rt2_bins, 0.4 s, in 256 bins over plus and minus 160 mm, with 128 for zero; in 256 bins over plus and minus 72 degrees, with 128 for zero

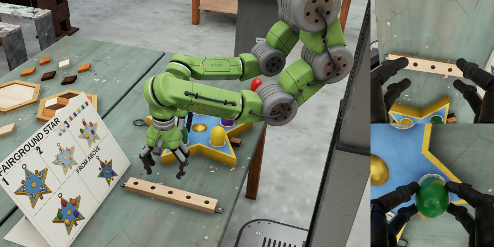R 445 75 82, 0 0 -100, 0 100 0, 36, tips 19 -26 146, 18 27 146, -18 26 146, -18 -27 147. L 381 370 175, 0 0 -100, 99 13 0, 69, tips 19 42 147, 18 -43 147, -18 -42 147, -18 43 146. Base. Camera 29 1187 941, 28 -77 -57, -94 -34 0

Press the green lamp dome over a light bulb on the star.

0 128 128 128 128 128 128 113 128 114 129 128 142 128 128 142 128 128 115 128 128 128 128 128 128 128 116 128 128 128 128 128 128 128 128 128 128 128 128 128 128 128
